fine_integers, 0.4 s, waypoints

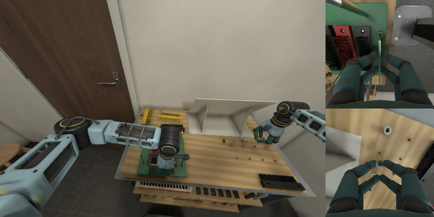R 512 -508 103, 0 0 -100, -96 -27 0, 12, tips 18 -13 131, 19 15 131, -19 6 128, -19 -7 128. L 337 16 97, 1 9 -100, -100 -1 -1, 0, tips 19 7 130, 19 -7 130, -19 -7 131, -19 7 131. Base. Head 4 41. Camera 138 4 626, 75 5 -66, 7 -100 0
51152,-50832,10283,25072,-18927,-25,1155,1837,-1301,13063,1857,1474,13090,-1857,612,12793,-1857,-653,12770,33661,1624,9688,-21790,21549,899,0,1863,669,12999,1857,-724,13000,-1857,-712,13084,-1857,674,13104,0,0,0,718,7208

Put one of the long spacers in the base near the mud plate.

51149,-50829,10298,25072,-18928,-24,0,1838,-439,12734,1857,58,12557,-1857,204,12594,-1857,-246,12571,33529,1443,8740,-21775,21536,898,0,1863,-744,12289,1857,1859,11315,-1857,2086,11287,-1857,-2123,11305,0,-8,0,718,7208
